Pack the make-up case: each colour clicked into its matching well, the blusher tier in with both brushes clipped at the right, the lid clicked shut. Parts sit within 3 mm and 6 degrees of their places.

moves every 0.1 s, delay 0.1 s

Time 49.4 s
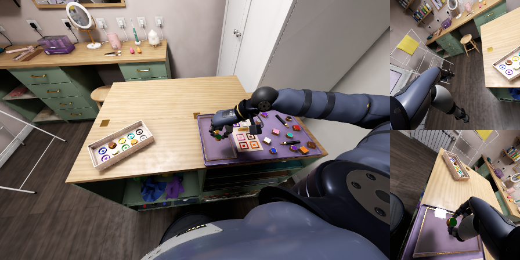C551 R520611330500600500403500523011t515529624i515564625m507545563r490542556l478542551e620554304 L373557268500600500560500420096t515512623i521394624m504394625r487393622l472396602e373548179

R447499501500497501500e459502547
R447500500500497501500e455503543
R447499499501497500500e451501540
R447499499501498500500
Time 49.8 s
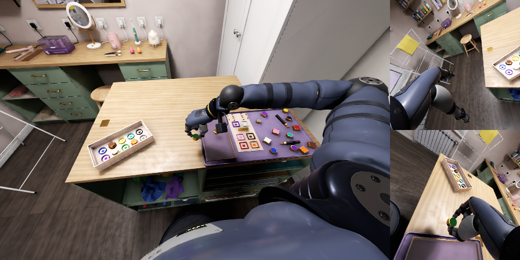C552 R500611330500600500402500519011t515529624i515564625m507545563r490542556l478542551e605554319 L373557268500600500560500420096t515512623i521394624m504394625r487393622l472396602e373548179

R447500498500498501500
R447500498500497501500
R447500498501497500500t500510497r500501500
R447499498501497500500e445501516
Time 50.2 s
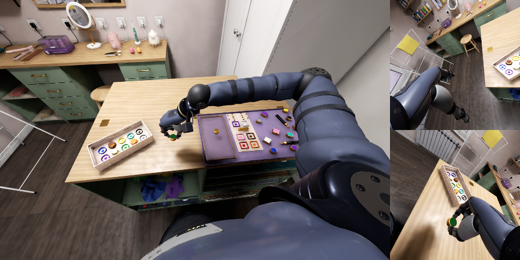C552 R473611329501600500401501515011t515529624i515564625m507545563r490543556l478542551e576556335 L373557268500600500560500420096t515512623i521394624m504394625r487393622l472396602e373548180

R447499497500497501500e447499512 Le500499499
R447500497500497501500e448499508
R447501498500497501500 Le499503501
R447499499501497501500
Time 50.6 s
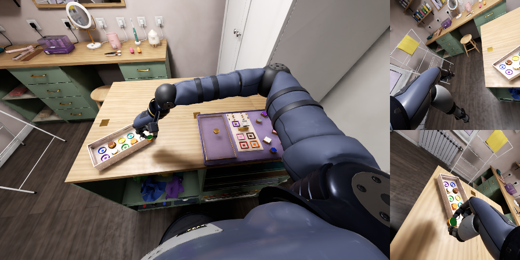C551 R453610328500600500401500510011t514529624i515564625m507545563r490543556l478542551e558554339 L373556268500600500560501420096t515512623i521394624m504394625r487393622l472396602e372548180

R448501498501497501500
R450504498
R458507499500498500500
R469510499
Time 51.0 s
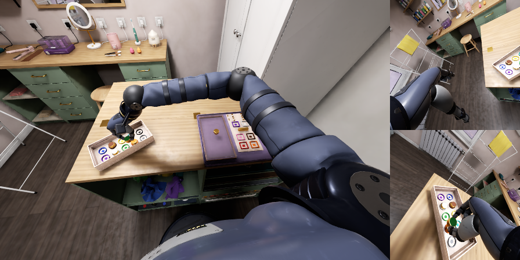C551 R428613328501600500400501506011t514529624i515564625m507545563r490543556l478542551e531558336 L373557268500600500560500420096t515512623i521394624m504394625r487393622l472396602e373549180

R483510500
R493507501
R499504501
hold
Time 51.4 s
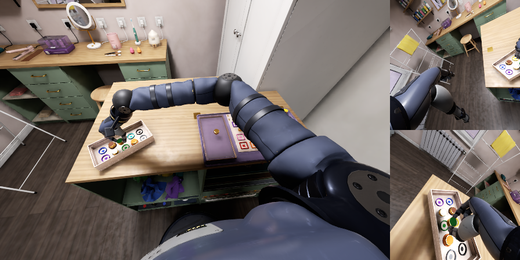C551 R423616328500600500400500506011t514529624i515564625m507545563r490543556l478542551e527560334 L373557268500600500560500420096t515512623i521394624m504394625r487393622l472396602e373549179

hold
hold
R500509500500500501500t501513497i502487496
R500518501
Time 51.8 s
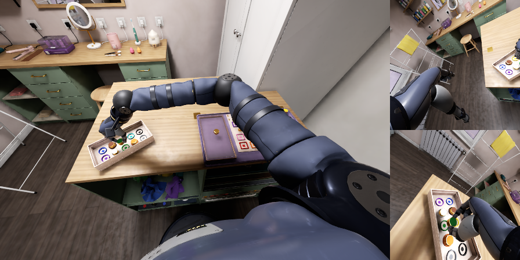C551 R423617328500600500400500506011t514529624i515564625m507545563r490543556l478542551e527561334 L373557268500600500560500420096t515512623i521394624m504394625r487393622l472396602e373549180

R500520501
R500518500
R500513500
R500507500
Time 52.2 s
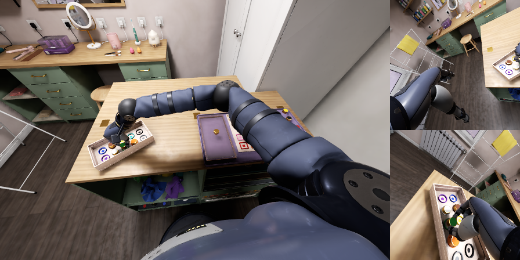C552 R423625328499600500400499506011t514529624i515564625m507545563r490543556l478542551e526566333 L373557268500600500560500420096t515512623i521394624m504394625r487393622l472396602e373549179

R500504500
R501505500
R501505500
R500504500e499499500
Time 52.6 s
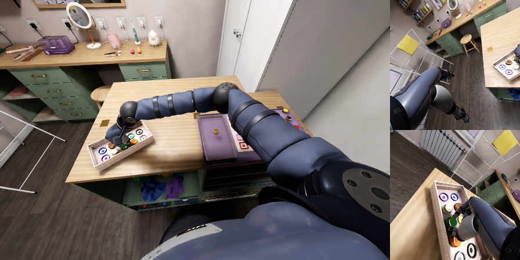C551 R423627328499600500400499506011t514529624i515564625m507545563r490543556l478542551e526567333 L373557268500600500560500420096t515512623i521394624m504394625r487393622l472396602e373549179

R500504500
R500505499
hold
R500505500500500500500
hold
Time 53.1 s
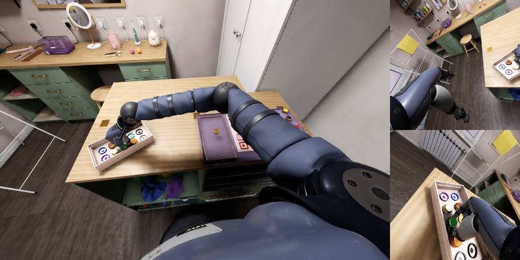C551 R423627328499600500400499506011t514528624i515564625m507545563r490543556l478542551e526566333 L373557268500600500560500420096t515512623i521394624m504394625r487393622l472396602e372549180

hold
R500502500t501507499i501494499
R500500500t500499500i500499500
R500498500t500498500i500501500
R500494500t500498500i500503500
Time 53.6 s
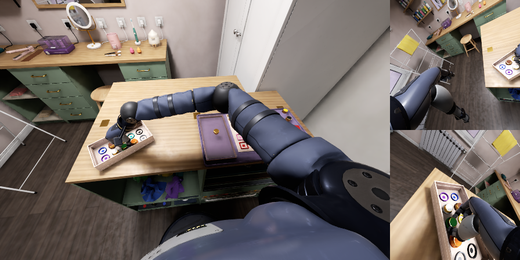C551 R423627328499600500400499506013t514527624i515564625m507545563r490543556l478542551e526566333 L373557268500600500560500420096t515512623i521394624m504394625r487393622l472396602e373549179

R500485500t500498500i500503500
R503477500
R515473501t501498500i500502500m500499504r500498503l501498502
R528473502t501498500i500502500m500498507r500497504l500499503e529481510
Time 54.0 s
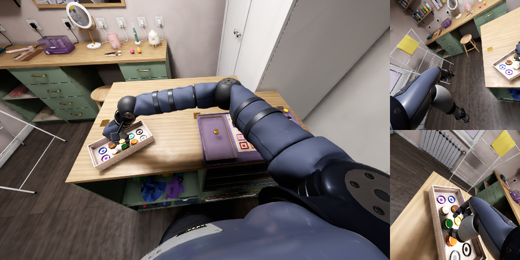C551 R426618328499600500400499506017t514525624i515568625m507545564r490542557l478542552e530562335 L373557268500600500560500420096t515512623i521394624m504394625r487393622l472396602e373549180

R542482504i500502500m500498507r500497504l501498505
R551491505m500500506r500499505l500499504
R555497506i500501500m500500505r500500504
R555500505m500500502r500501503l500500502
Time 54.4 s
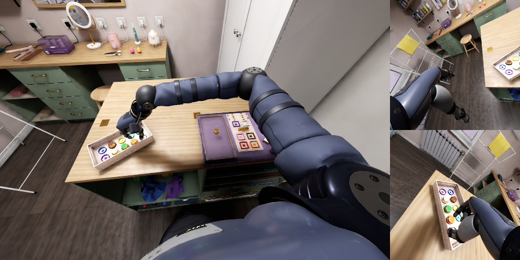C552 R446612330498600501400498506019t514523624i515570625m507543572r490540563l478540557e550557338 L373557268500600500560500420096t515512623i521394624m504394625r487393622l472396602e372549180

R555501505m499500502r500500502e553497497
R555500505r500500502l501500502e554496493
R555500505e555496489
R555502505t501499500i500501500
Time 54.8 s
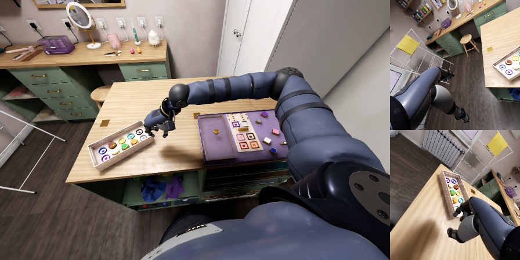C551 R467613332498600501400498506019t514523624i515571625m506543574r490540565l479540559e568557337 L373557268500600500560500420096t515512623i521394624m504394625r487393622l472396602e373549179

R555501505l500499501
R555500505
R554500505
R554501505
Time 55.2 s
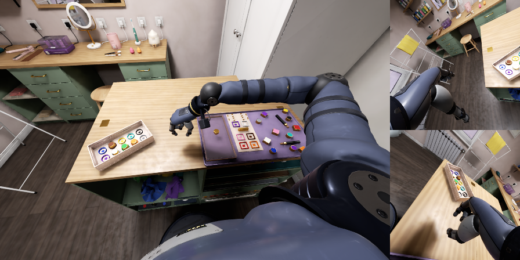C552 R494613334498600501400498506020t515522624i515572625m506543574r490540566l478539560e597557325 L373557268500600500560500420096t515512623i521394624m504394625r487393622l472396602e373549179

R555501505
R555500505
R554500506500499499500
R554501505t500499500
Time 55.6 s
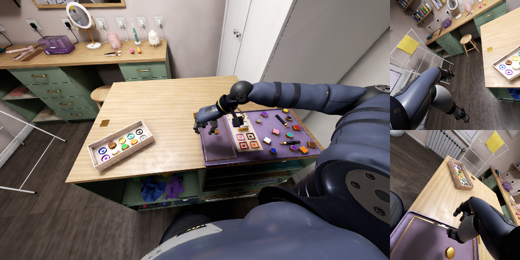C551 R518613337499600501400499505020t515522624i515572625m506543574r490540566l478539560e616555309 L373557268500600500560500420096t515512623i521394624m504394625r487393622l472396602e373549179

R554501505
R554500506
R555500506
R555500505i500501500
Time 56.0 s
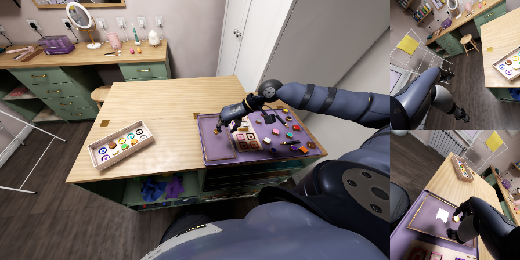C551 R539613339499600501400499505021t515521624i515572625m506543574r490540566l478539560e625554295 L373557268500600500560500420096t515512623i521394624m504394625r487393622l472396602e373549179

R554500505
R554500506e511499472
R554501506e508502474 Le500499500
R554500505t500499500
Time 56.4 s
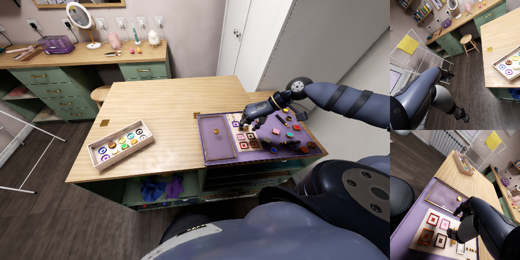C552 R566613341499600501400499505022t515521624i515573625m506543574r490540566l478539560e632551277 L373557268500600500560500420096t515512623i521394624m504394625r487393622l472396602e373548180

R554500505
R554501505499500499500
R554500506
R554501506i500501500
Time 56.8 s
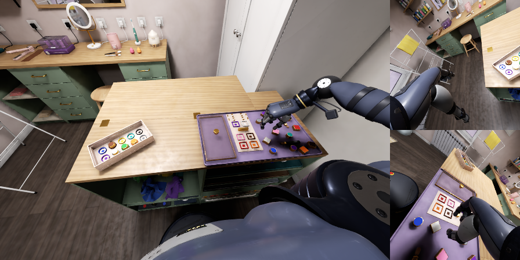C551 R586613343499600500400499505022t515521624i515573625m506543574r490540566l478539560e633551272 L373557268500600500560500420096t515512623i521394624m504394625r487393622l472396602e373548179

R554502505
R552504505
R543508504
R532510503
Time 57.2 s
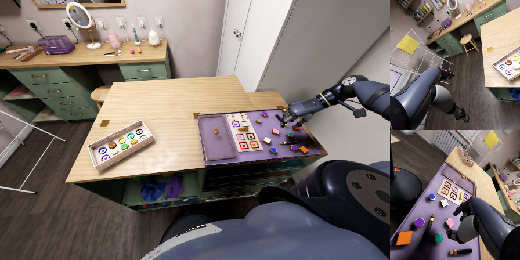C551 R611615345499600500400499505023t515521624i516574625m506543574r490540566l478539560e633551272 L373557268500600500560500420096t515512623i521394624m504394625r487393622l472396602e373548179

R518510502
R507508501
hold
hold
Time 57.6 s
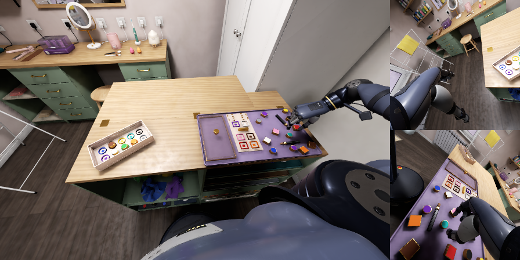C552 R616618346499600500400499505023t515521624i516574625m506543574r490540566l478539560e633551273 L373557268500600500560500420096t515512623i521394624m504394625r487393622l472396602e373548179

hold
R500504499
R500509497
R500514497
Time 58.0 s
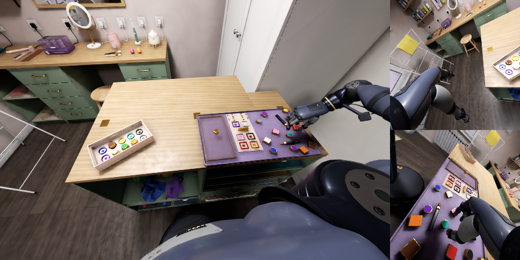C552 R616620345500600500400500505023t515521624i516574625m506543574r490540566l478539560e633551273 L373557268500600500560500420096t515512623i521394624m504394625r487393622l472396602e373548179

R500516498
R500516499
R500514500t500504500i499496500
R500509500t500505500
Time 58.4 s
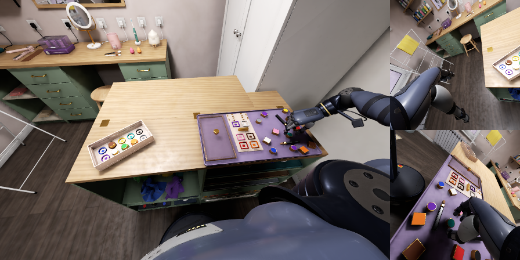C552 R616627345500600500400500505022t515521624i515573625m506543574r490540566l478539560e632551275 L373557268500600500560500420096t515512623i521394624m504394625r487393622l472396602e373548179

R500505500i500496500
R500503500t500504500i500495500
Rt500503500i500495500
Rt500503500i500495500
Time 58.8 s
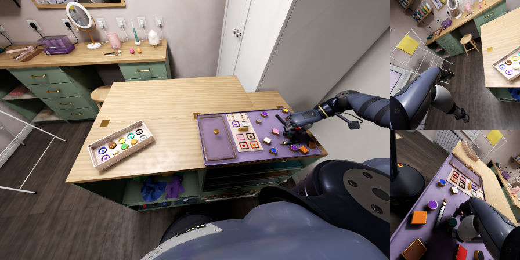C551 R616628345500600500400500505013t515527624i515567625m506543574r490540566l478539560e632551276 L373557268500600500560500420096t515512623i521394624m504394625r487393622l472396602e373548179

Rt500504500i500495500
Rt500501500i500499500
Rt500503499i500495499
Rt500507498i501491497m500500497r500501498l501501498
Rt501511497i502488496r500500497
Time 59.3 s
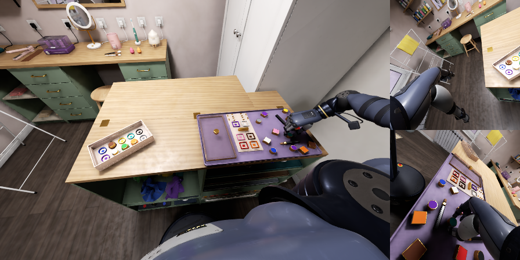C551 R616628345500600500400500505012t515528624i515566626m506543574r490540566l478539560e632551275 L373557268500600500560500420096t515512623i521394624m504394625r487393622l472396602e373548179

Rm501500497r500500497l501500497
R500497500t501512497m501500497r500500497l501500497
R500494500m500500497r500500497e502502496
R499486499m500500497r500500497l500500498e503502493
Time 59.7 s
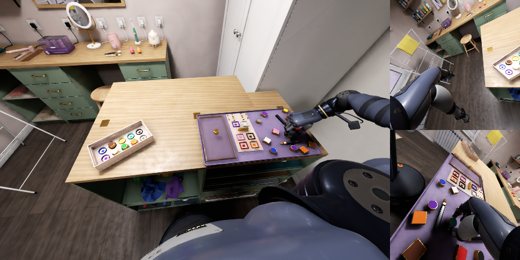C552 R616627345500600500400500505010t515528624i516564625m507543570r490540562l479539556e632552275 L373557268500600500560500420096t515512623i521394624m504394625r487393622l472396602e373548179

R497478499m500500497r500500497l500500498e502500491
R486470500
R473468500m500500497r500501497l500501498
R459475500
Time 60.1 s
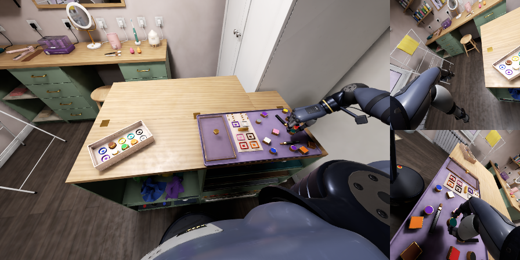C551 R612617344500600500400500505008t515530624i516563625m507543566r490540559l479540554e633551271 L373557268500600500560500420096t515512623i521394624m504394625r487393622l472396602e373548179

R450485499
R447493499i501491498m500501498r500501499l500501499
R447498500
R446500500
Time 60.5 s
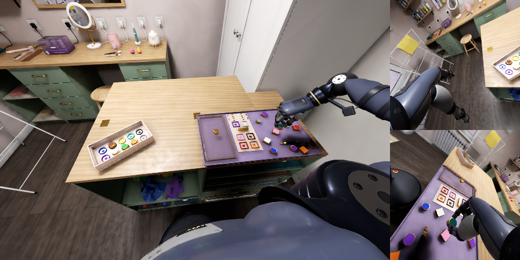C551 R591611344500600500400500505008t515531624i516563625m507544563r490541557l478541552e633551272 L373557268500600500560500420096t515512623i521394624m504394625r487393622l472396602e373548179

R445500500m500501499r499502499l500501499
R446499499
R446499499
R446500499
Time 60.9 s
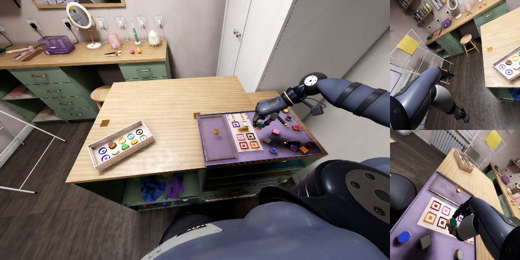C552 R567611344500600500400500505009t515531624i516563625m507545562r490543556l478542551e631551281 L373557268500600500560500420096t515512623i521394624m504394625r487393622l472396602e373548179

R446500499
R446500499
R446499500
R446499500
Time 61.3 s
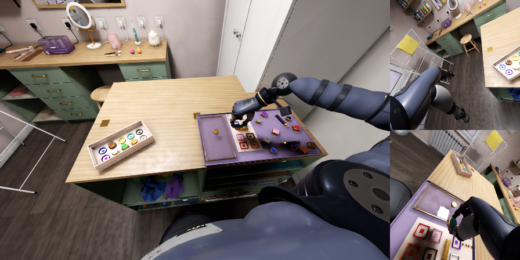C551 R543611344500600500400500505009t515531624i516563625m507545562r489543556l478542551e624554296 L373557268500600500560500420096t515512623i521394624m504394625r487393622l472396602e373548179

R446500499e476503538
R446500499e473499538
R447499500e469499537
R447499500e465502536
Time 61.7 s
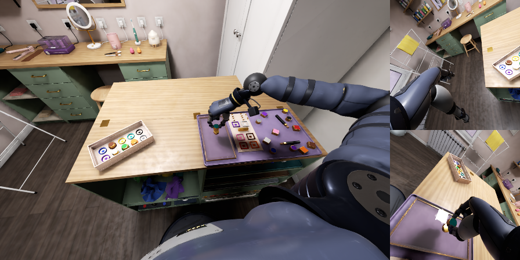C551 R519611344500600500400500505009t515531624i516563625m507545562r489543556l478542551e612554313 L373557268500600500560500420096t515512623i521394624m504394625r487393622l472396602e373548179

R446500499t502509498
R446500499
R446499499
R446499499
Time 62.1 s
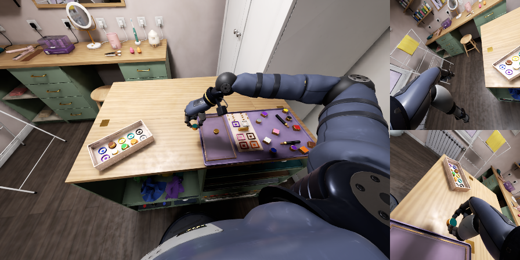C552 R496611344500600500400500505009t516530624i516563625m507545562r489543556l478542551e594555327 L373557268500600500560500420096t515512623i521394624m504394625r487393622l472396602e373548179

R446500499e453497523
R446500499e449497520
R447499500
R447500500
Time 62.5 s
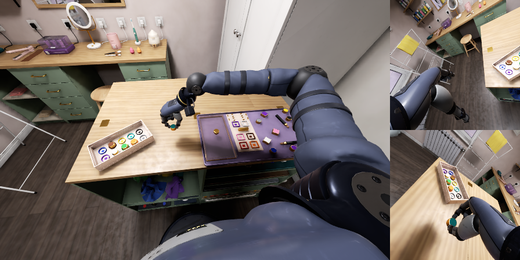C551 R475611343500600499400500505009t516531624i516563625m507545562r489543556l478542551e577554335 L373557268500600500560500420096t515512623i521394624m504394625r487393622l472396602e373548180

R447499500
R447500499
R446500499e446499501
R447502500 Le501497498
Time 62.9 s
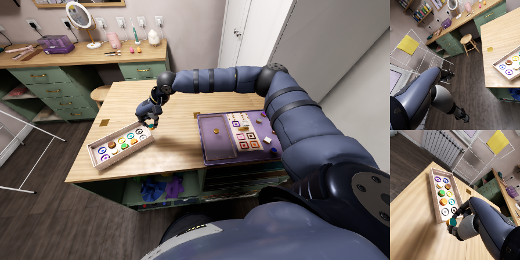C552 R448610343500600499400500505009t516531624i516563625m507545562r489543556l478542551e548555339 L373556268500600500560500420096t515512623i521394624m504394625r487393622l472396602e372548180

R449503500
R458507500
R469510500
R483510501
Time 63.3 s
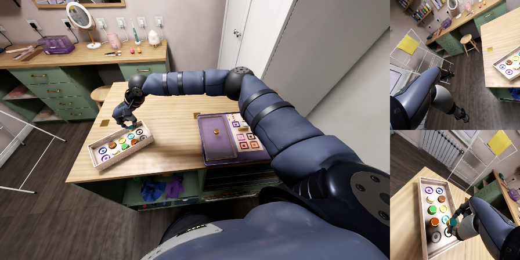C551 R429612343500600499400500505009t516531624i516563625m507545562r489543556l478542551e532557336 L373557268500600500560500420096t515512623i521394624m504394625r487393622l472396602e373548179

R494508501
hold
hold
hold
